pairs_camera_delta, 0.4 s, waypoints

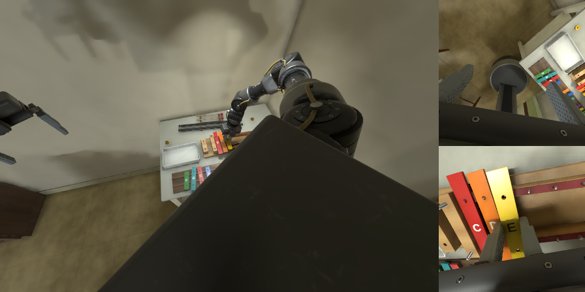R 51 -46 919, -17 56 81, 96 -10 27, 24. L -473 -6 378, 0 54 84, 66 -63 41, 110. Base. Head -49 57. Camera 819, 0 -54 -84

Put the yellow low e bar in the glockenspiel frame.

R: position x=+0 y=+3 z=+4 rotation rx=+0.0 ry=-0.3 rz=-0.4 grip=-24 | L: position x=+0 y=+0 z=+0 | base forward=+0 left=+0 turn_left=+0.0 | head pan=+0.1 tilt=+0.0
